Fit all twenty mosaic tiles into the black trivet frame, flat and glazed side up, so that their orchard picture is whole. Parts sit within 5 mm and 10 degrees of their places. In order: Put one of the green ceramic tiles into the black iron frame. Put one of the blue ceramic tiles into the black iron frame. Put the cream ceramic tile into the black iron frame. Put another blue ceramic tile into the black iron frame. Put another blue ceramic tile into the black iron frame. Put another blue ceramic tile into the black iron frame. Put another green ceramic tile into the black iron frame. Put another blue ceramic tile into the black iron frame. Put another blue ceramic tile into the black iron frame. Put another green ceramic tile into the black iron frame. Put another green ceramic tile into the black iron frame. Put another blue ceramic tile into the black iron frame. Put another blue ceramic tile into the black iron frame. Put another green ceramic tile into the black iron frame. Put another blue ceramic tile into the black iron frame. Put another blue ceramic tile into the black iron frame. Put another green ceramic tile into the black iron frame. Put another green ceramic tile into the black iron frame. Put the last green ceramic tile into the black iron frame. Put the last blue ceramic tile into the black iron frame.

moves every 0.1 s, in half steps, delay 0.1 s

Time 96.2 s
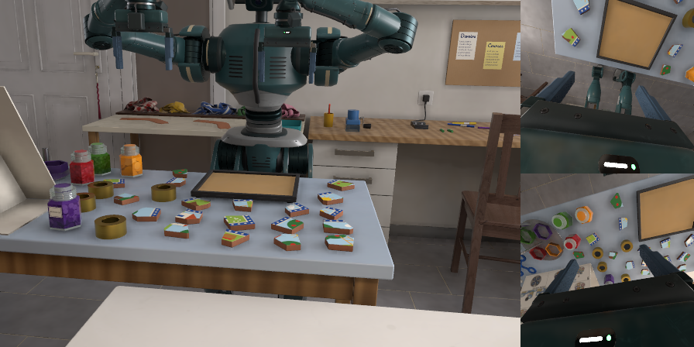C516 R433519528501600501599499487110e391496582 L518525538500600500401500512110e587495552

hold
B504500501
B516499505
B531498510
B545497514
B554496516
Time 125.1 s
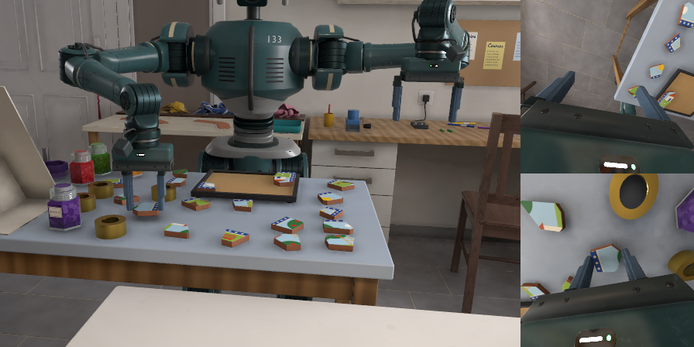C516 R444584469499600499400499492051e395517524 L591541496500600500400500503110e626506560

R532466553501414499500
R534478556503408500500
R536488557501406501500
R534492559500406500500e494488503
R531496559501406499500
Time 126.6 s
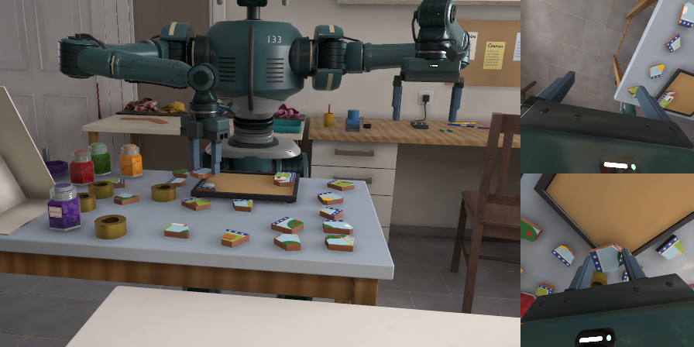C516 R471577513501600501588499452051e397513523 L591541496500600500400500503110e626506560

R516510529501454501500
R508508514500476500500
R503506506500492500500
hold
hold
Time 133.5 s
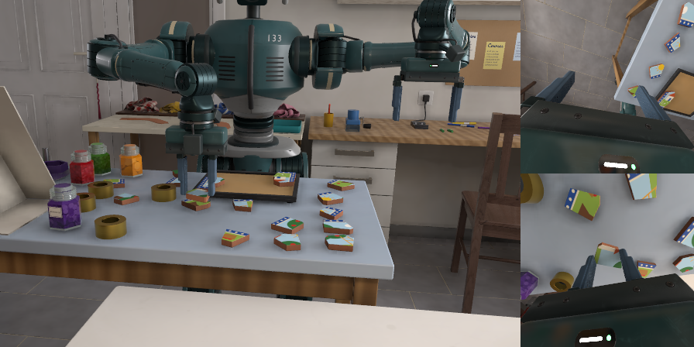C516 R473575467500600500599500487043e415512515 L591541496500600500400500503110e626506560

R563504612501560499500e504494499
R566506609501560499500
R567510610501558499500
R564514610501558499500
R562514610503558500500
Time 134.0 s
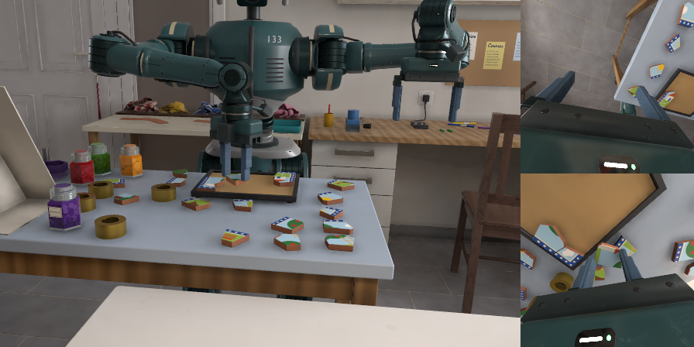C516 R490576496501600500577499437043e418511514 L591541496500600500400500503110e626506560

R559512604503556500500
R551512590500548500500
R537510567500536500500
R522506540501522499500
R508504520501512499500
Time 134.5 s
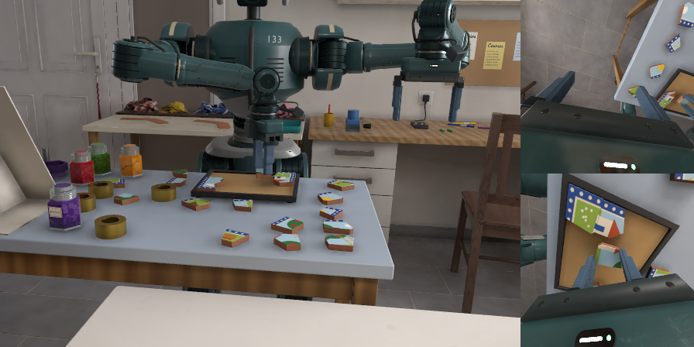C516 R504579521501600500542499409043e431514511 L591541496500600500400500503110e626506560

R503502509
hold
hold
hold
R499504499
R497508500
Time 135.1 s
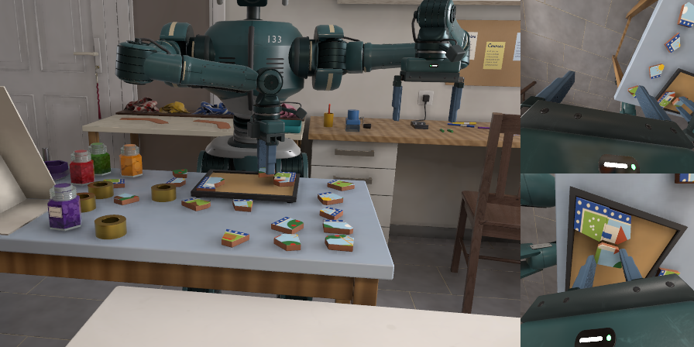C516 R506579524501600500537500407043e432514511 L591541496500600500400500503110e626506560

R497512500
R500514500
R501514499
R504510499
R504504499
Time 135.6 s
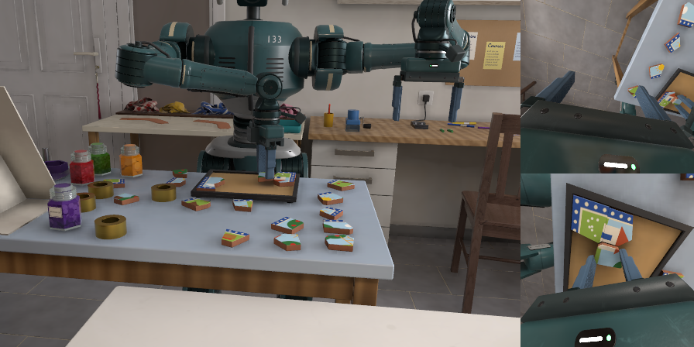C516 R505583524501600500537500407043e432516511 L591541496500600500400500503110e626506560

R503502500
R501502499
hold
hold
hold
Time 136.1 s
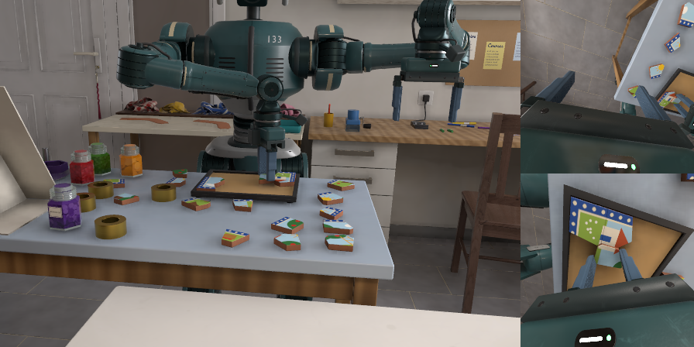C516 R506584524501600500537500407043e433517511 L591541496500600500400500503110e626506560

hold
R500500500500500500514
hold
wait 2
R500498500
R499486499
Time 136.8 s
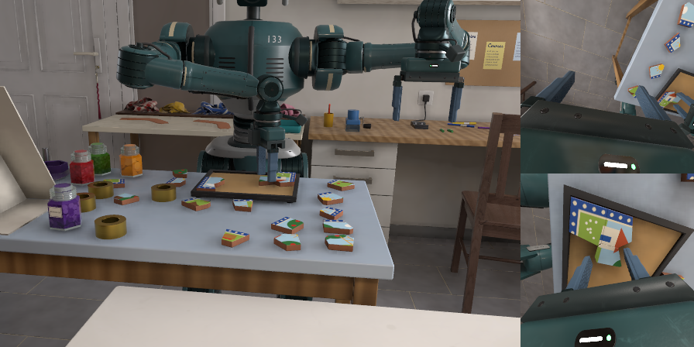C516 R506584524501600500537500407057e433517511 L591541496500600500400500503110e626506560

R496474490500502500500
R488466462500508500500
R480466430500514500500
R476484409500518500500
R475506399500520500500
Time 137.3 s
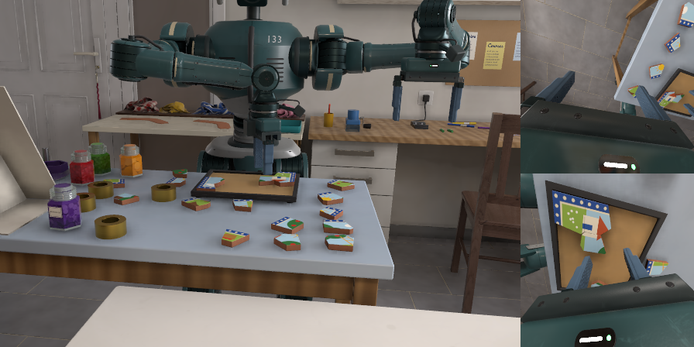C516 R503576513501600500530500405057e429513512 L591541496500600500400500503110e626506560

R477518398500520500500
R478518402499518501500
R480516416499516501500
R484514437500512500500
R491510462499506499500
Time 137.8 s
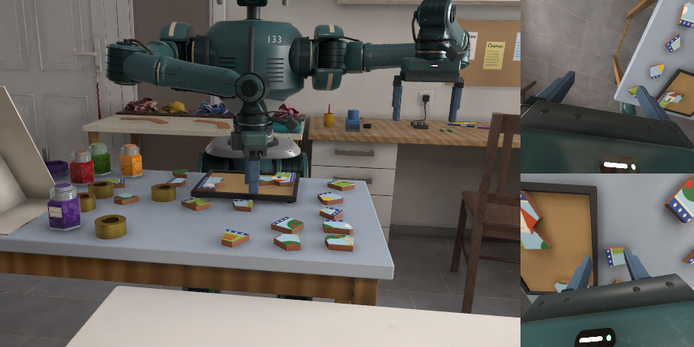C516 R497580488501600500514500401057e426515512 L591541496500600500400500503110e626506560

R496506482497502500500
R499502493
hold
hold
R500506500
R500514500500502500500
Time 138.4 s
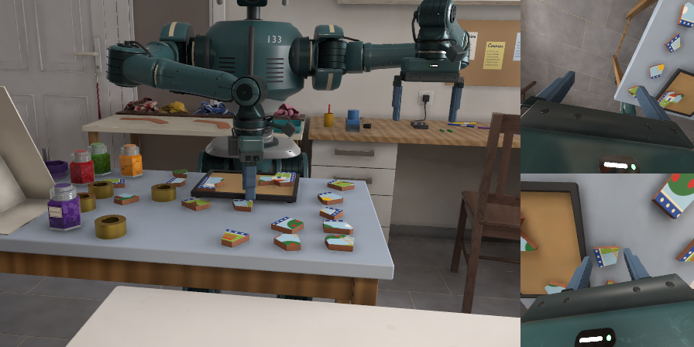C516 R496582484501600499512499401057e427516512 L591541496500600500400500503110e626506560

R499522499
R499526499
R499522501
R499514501
R500506500
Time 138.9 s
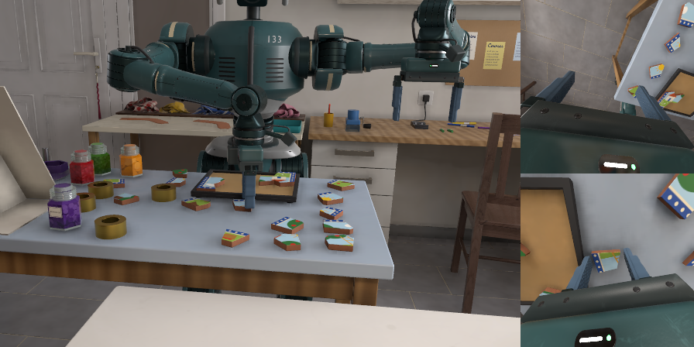C516 R495587484501600500511499401057e427519512 L591541496500600500400500503110e626506560

hold
hold
R500500500
R500500500500500500488
hold
hold
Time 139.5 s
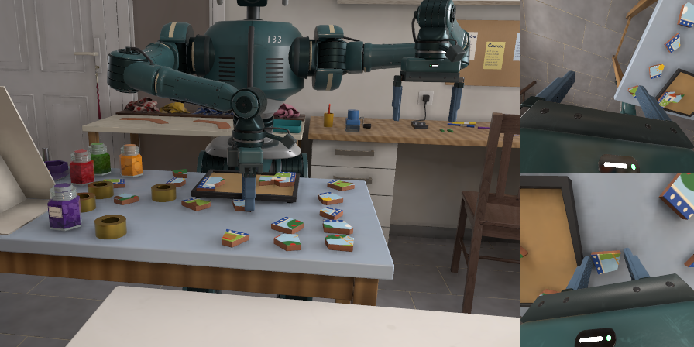C516 R495588484501600499511499401054e427519512 L591541496500600500400500503110e626506560

hold
R500498500
R499486501500498500494
R496470507500494500500
R487452529500478500500
R476440553500458500500
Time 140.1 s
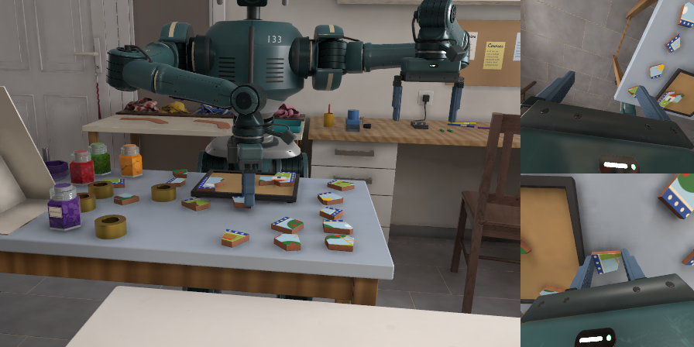C516 R495585485501600499513499401049e426517512 L591541496500600500400500503110e626506560

R467454576500438500500e447466509
R460476594501422501500e447476515
R456496604501416501500
R453506604501416501500
R454512602503418500500
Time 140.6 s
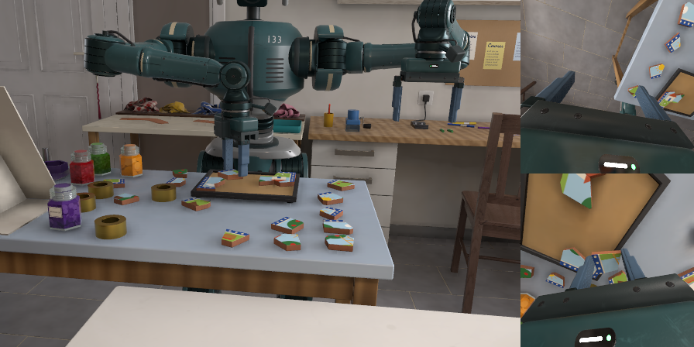C516 R487575506501600499566498425049e412511516 L591541496500600500400500503110e626507560

R459516598501420501500
R466516586501432501500
R473512567501448501500
R484508541501468501500
R494506520501486501500
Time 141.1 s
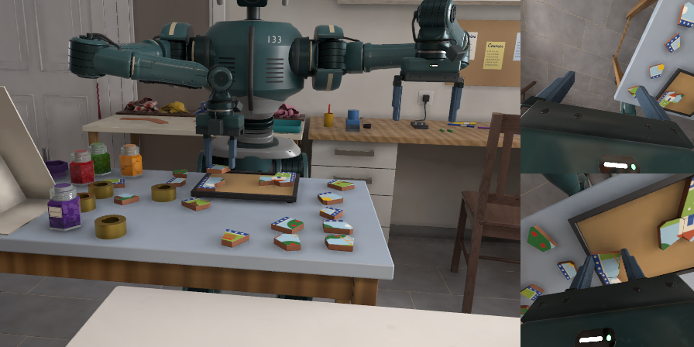C516 R477579530501600500598499481049e403512520 L591541496500600500400500503110e626506560

R498504507501496501500
hold
hold
R500504500
R501508501
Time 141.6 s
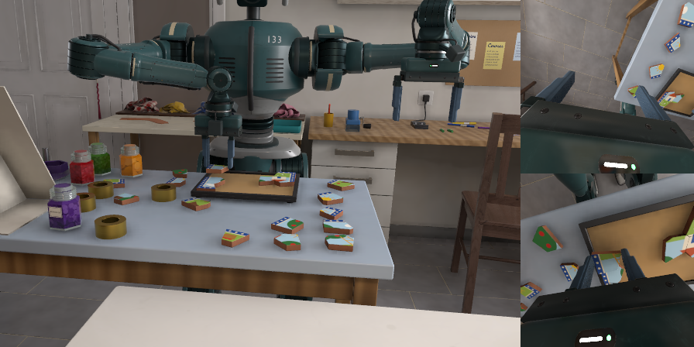C516 R476579532500600501599500487049e403512520 L591541496500600500400500503110e626506560

R501514501
R500516500
R497516500
R496514499499498499500
R499512499
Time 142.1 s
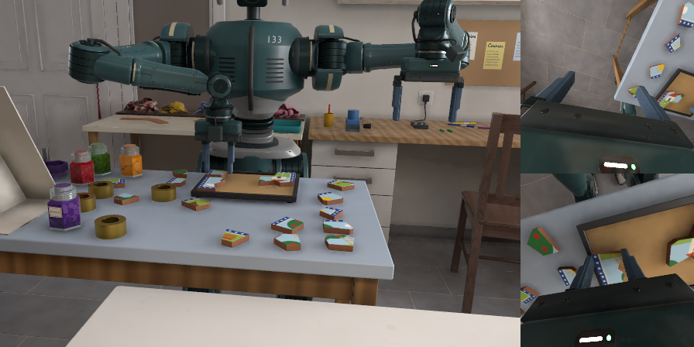C516 R476583532500600501599500487049e403515520 L591541496500600500400500503110e626506560

R499508499500500500500
hold
hold
R500502500500500500520
hold
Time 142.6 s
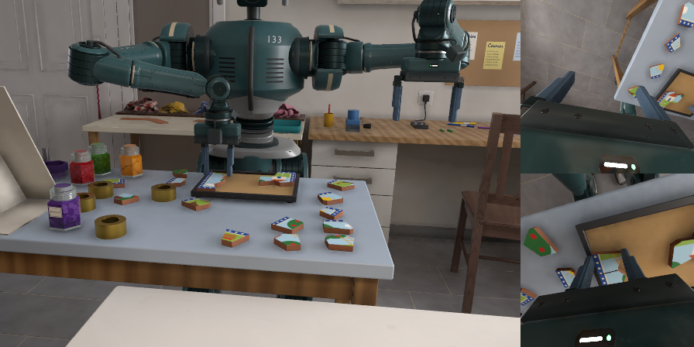C516 R476585532501600501599499488049e403516520 L591541496500600500400500503110e626506560

hold
hold
hold
hold
R497492500
R493478498
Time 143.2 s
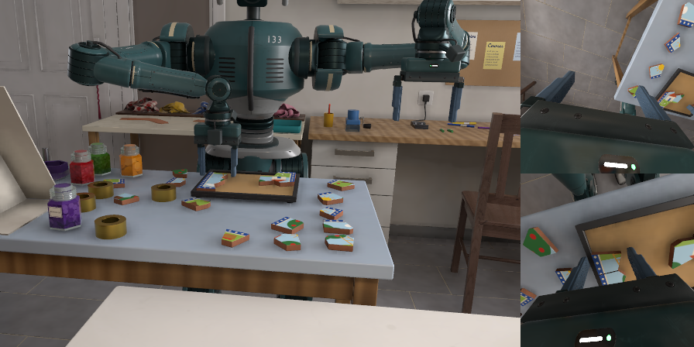C516 R476585532501600501599499488069e403516520 L591541496500600500400500503110e626506560

R466466491500496500500e461470520
R425464480500492500500e420462552
R393474475500488500500
R379490475500486500500
R373502475501486501500
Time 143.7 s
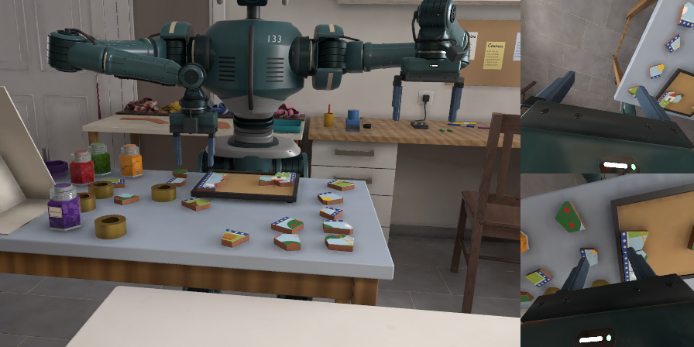C516 R458577528501600501600499495069e387509531 L591541496500600500400500503110e626506560

R373510475501486501500
R373514475501486501500
R375512474499486501500
R387512475499488501500
R407512478500490503500
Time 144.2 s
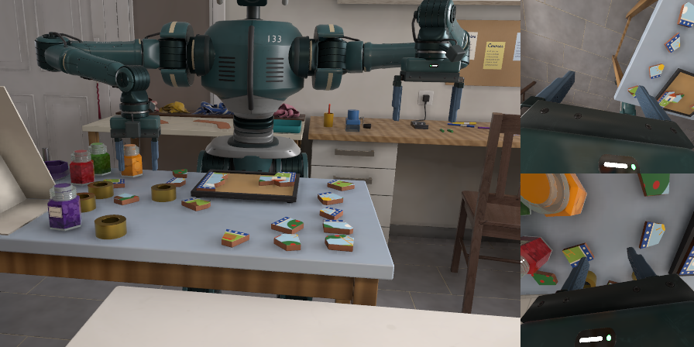C516 R425580522501600501600499507069e365511563 L591541496499600500400499503110e626506560

R437510483501492501500
R465508489
R486504494
R496502499499500501500
hold
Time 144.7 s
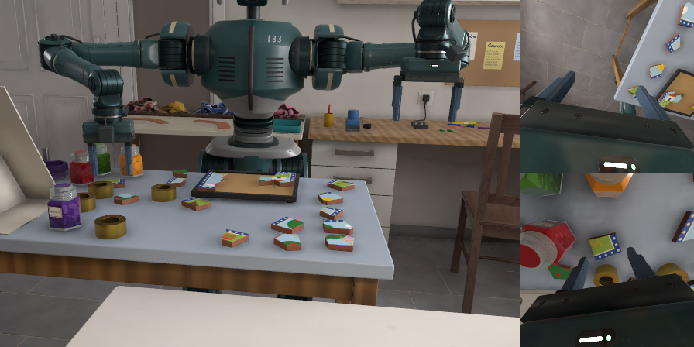C516 R413582519501600501599499512069e362512573 L591541496500600500400500503110e626506560

R500500500
hold
R501504499
R501510499
R501516501
R500524503
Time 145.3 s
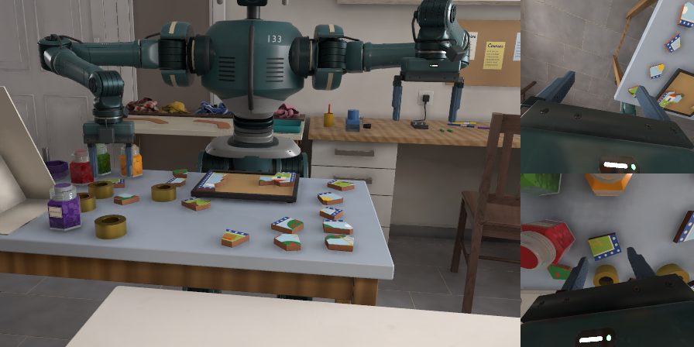C516 R413583519501600501599499512069e362512573 L591541496500600500400500503110e626506560

R500524500
R500518500
R500510500
hold
hold
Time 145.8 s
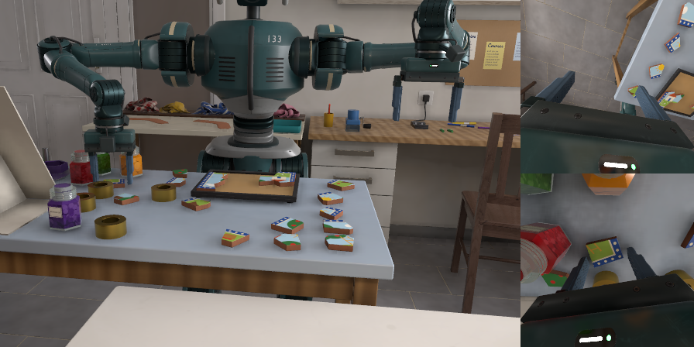C516 R413588519500600501599499512069e363513572 L591541496500600500400500503110e626506560

hold
R501500499500500500482
hold
hold
hold
hold
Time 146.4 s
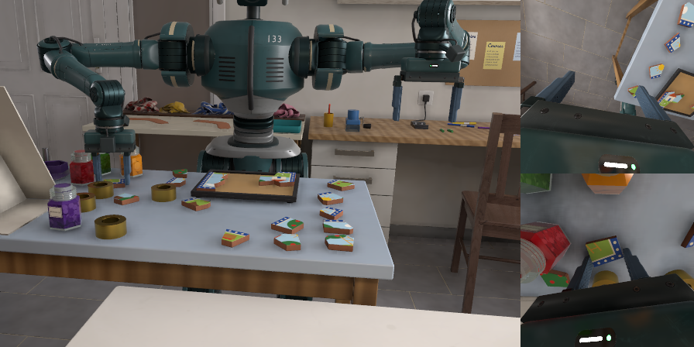C516 R413588519500600501599499512055e363513572 L591541496500600500400500503110e626506560

R500500500500500500494
R501492501500502500500
R504478501500506500500
R517462500500524500500
R538454499500552500500
R557456501500576500500e511484459 Le499500499
R564468505500588500500e515484449
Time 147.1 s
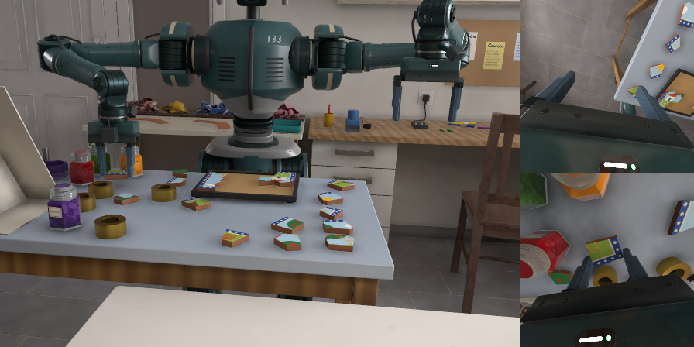C516 R417581519501600501600499492055e363512570 L591541496500600500400500503110e626506560

R566480508500596500500e518490447
R569490511501600499500e524492441
R568494513501602499500e527492441
R566496514500602500500
R566500517499602499500
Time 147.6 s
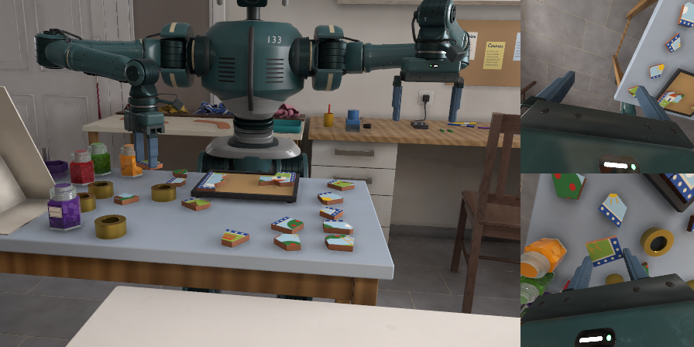C516 R434575521501600500557500418055e369509555 L591541496500600500400500503110e626507560

R565504521499600499500
R565504524500600500500
R565504524500600500500e545500440
R562504527500602500500
R559506529499602499500
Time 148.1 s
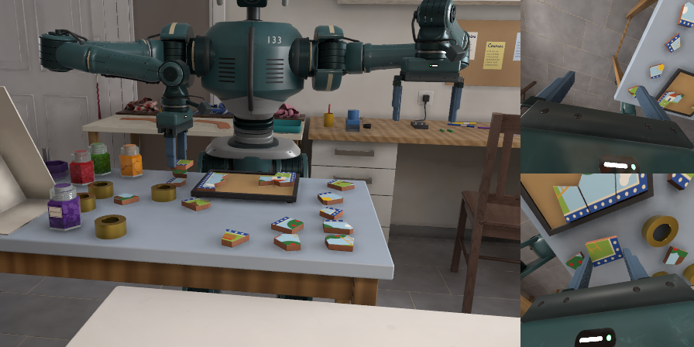C516 R452576526500600499468499405055e379510539 L591541496500600500400500503110e626507560

R559506532500602497500
R559508535501600499500
R556508535500600500500
R557508536500598500500e567514455
R550506535500588500500e564518463
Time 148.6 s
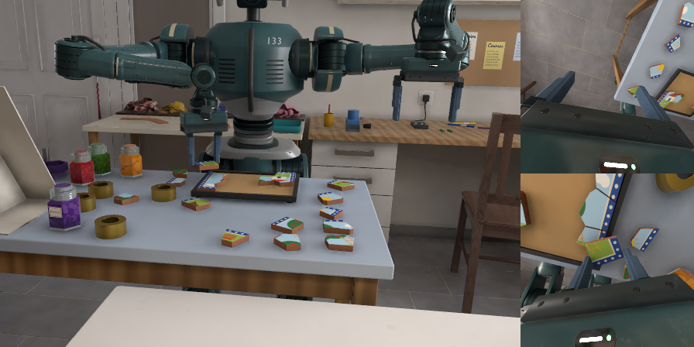C516 R468578536500600499405499469055e394514525 L591541496500600500400500503110e626507560

R539506529500572500500e553522474
R526506522501550499500e536516485
R515506513501528499500
R507504507500512500500
hold
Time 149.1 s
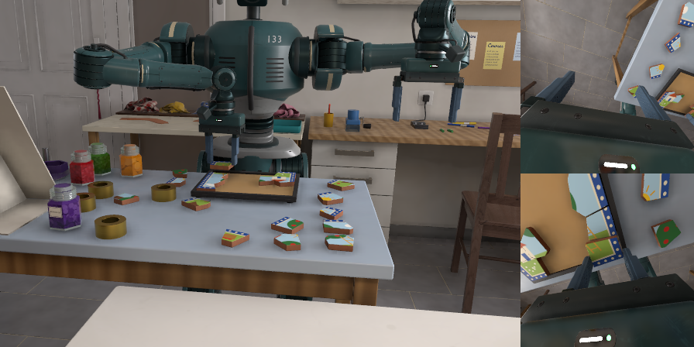C516 R477580543499600500403499526055e407518518 L591541496500600500400500503110e626506560

R500500500
R500500500500500500500
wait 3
R500502500500502500500
R500506500
R500512500
R501514501
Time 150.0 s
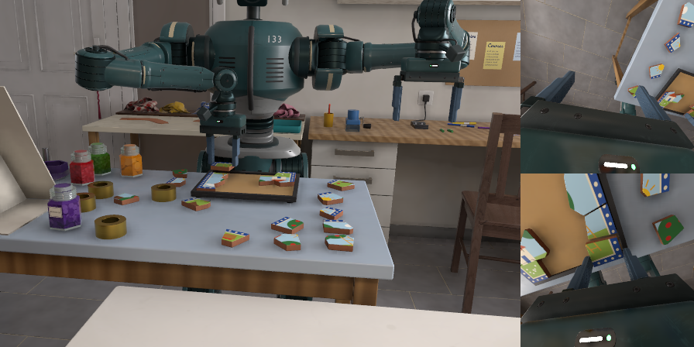C516 R478581543499600499404499528055e407519518 L591541496500600500400500503110e626506560

R500516500
R499514499
R497512500
hold
R500502500
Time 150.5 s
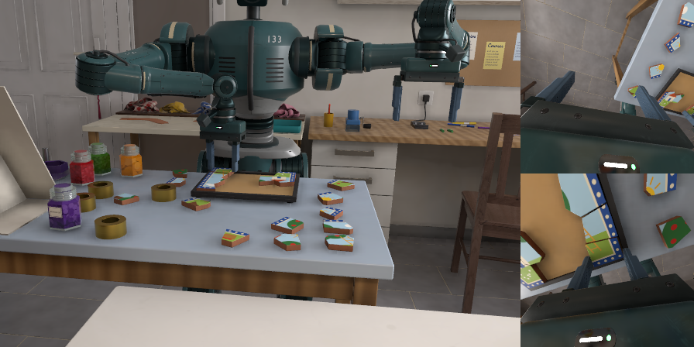C516 R477585543499600499404499528055e407521518 L591541496500600500400500503110e626506560

hold
hold
R500502500500500500515 L500500500500500500460
R500502500500500500506 L500500500500500500460
L500500500500500500460
L500500500500500500460
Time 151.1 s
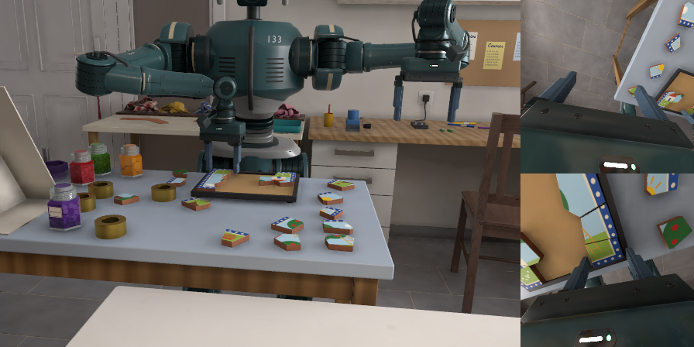C516 R477585543499600499404499528064e407522518 L591541496500600500400500503100e626506560

L500500500500500500462
hold
hold
hold
hold
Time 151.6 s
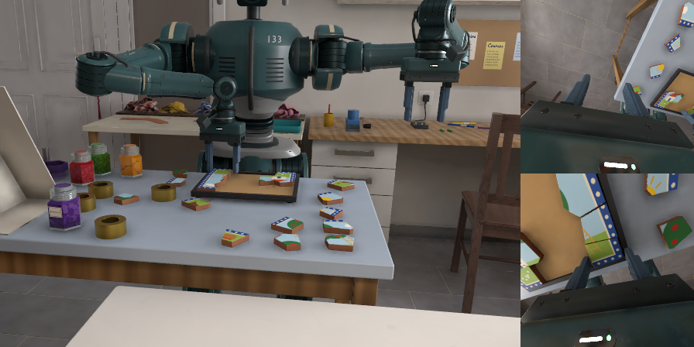C516 R477585543499600499404499528061e407522518 L591541496500600500400500503055e626506560

hold
R499496499 L500500500500498500500
R494484497 L496502496500488500500
R489468491 L489506491500474500500
R461452471 L478512483500448500500
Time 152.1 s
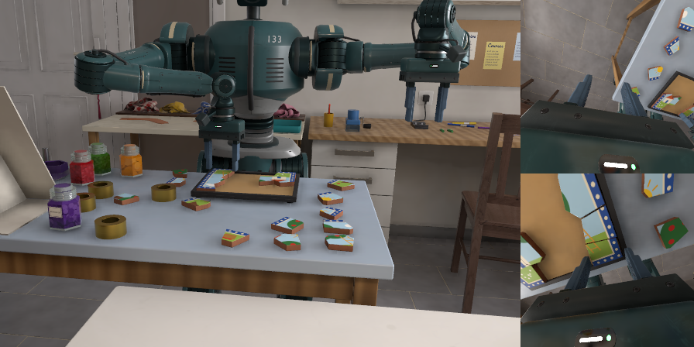C516 R477583543499600499404499528061e406521519 L590541496500600500400500497053e626506559

R430444451 L468518475500422500500
R405448444 L464522471500408500500
R394460447 L464524471500402500500
R383468454 L465526470500400500500
R375474459 L464526471500400500500e481498463
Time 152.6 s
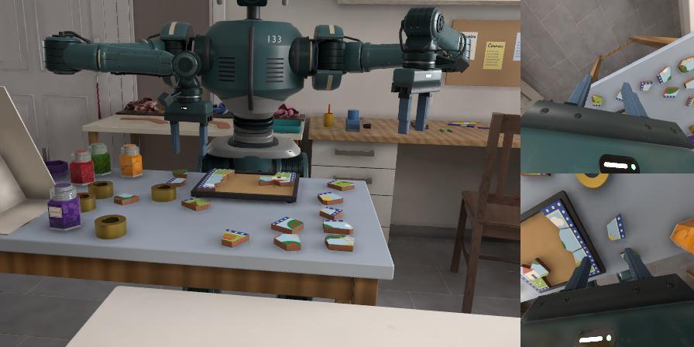C516 R454570530500600499404500528061e383511535 L582547489500600500431500428053e623506551

R372478471 L464524471500402500500e481498466
R377482482 L464524471497402500500e481496469
R398488490 L464528471497400500500
R419492494 L461528471500400500500
R449498499 L461528471500400500500
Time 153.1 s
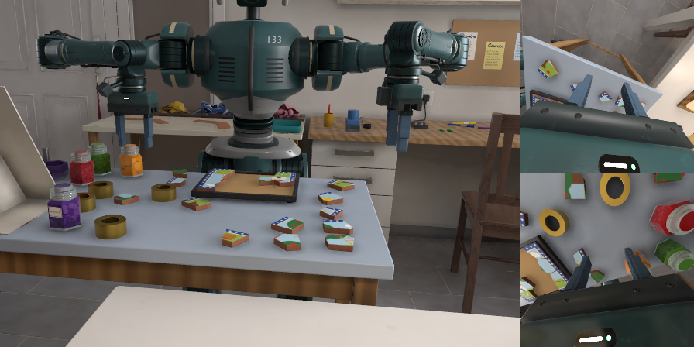C516 R424565525500600499404500528061e364510567 L571554482500600500516500401053e617506542

R476500501 L462526470500400500500
R492500500 L462526470499400501500
L462528470500400500500
L462526472500402500500e469500468
Re500498500 L462528472499402499500
